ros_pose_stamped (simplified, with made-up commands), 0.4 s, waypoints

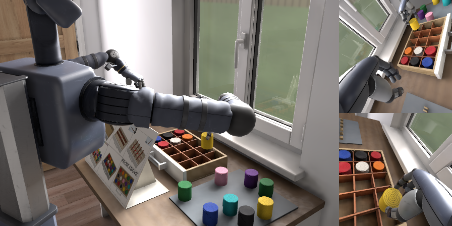R 597 -254 156, -10 24 -96, 91 42 1, 29, tips 15 16 124, 15 76 125, 7 44 63, -10 42 56, -22 41 51. L 654 158 244, 3 -9 -100, -31 95 -9, 16, tips 15 -31 125, 24 -62 125, 7 -63 125, -10 -40 66, -21 -39 60. Camera -529 -745 753, 79 48 -38, 51 -86 -2
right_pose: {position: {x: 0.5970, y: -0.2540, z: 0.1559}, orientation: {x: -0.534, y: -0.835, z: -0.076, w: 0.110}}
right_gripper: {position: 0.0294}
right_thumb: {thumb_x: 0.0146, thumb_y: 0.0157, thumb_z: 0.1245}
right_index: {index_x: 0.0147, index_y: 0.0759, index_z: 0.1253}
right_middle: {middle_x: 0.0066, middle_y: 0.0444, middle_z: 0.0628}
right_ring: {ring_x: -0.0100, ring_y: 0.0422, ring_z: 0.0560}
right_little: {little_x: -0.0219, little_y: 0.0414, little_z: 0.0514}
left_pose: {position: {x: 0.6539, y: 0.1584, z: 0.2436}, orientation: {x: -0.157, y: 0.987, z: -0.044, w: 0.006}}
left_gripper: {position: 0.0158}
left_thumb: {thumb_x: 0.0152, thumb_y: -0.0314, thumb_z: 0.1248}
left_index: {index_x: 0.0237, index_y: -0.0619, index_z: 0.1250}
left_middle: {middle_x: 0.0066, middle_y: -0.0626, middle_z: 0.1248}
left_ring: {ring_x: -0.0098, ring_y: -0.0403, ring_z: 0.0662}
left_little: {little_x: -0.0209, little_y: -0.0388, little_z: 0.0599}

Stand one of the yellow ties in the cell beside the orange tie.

right_pose: {position: {x: 0.6567, y: -0.1717, z: 0.1468}, orientation: {x: -0.535, y: -0.835, z: -0.076, w: 0.107}}
right_gripper: {position: 0.0141}
right_thumb: {thumb_x: 0.0156, thumb_y: 0.0280, thumb_z: 0.1231}
right_index: {index_x: 0.0159, index_y: 0.0643, index_z: 0.1234}
right_middle: {middle_x: 0.0066, middle_y: 0.0444, middle_z: 0.0627}
right_ring: {ring_x: -0.0101, ring_y: 0.0424, ring_z: 0.0556}
right_little: {little_x: -0.0211, little_y: 0.0405, little_z: 0.0523}
left_pose: {position: {x: 0.6536, y: 0.1583, z: 0.2432}, orientation: {x: -0.157, y: 0.987, z: -0.044, w: 0.006}}
left_gripper: {position: 0.0157}
left_thumb: {thumb_x: 0.0152, thumb_y: -0.0315, thumb_z: 0.1248}
left_index: {index_x: 0.0237, index_y: -0.0618, index_z: 0.1250}
left_middle: {middle_x: 0.0066, middle_y: -0.0635, middle_z: 0.1254}
left_ring: {ring_x: -0.0099, ring_y: -0.0403, ring_z: 0.0662}
left_little: {little_x: -0.0207, little_y: -0.0387, little_z: 0.0599}
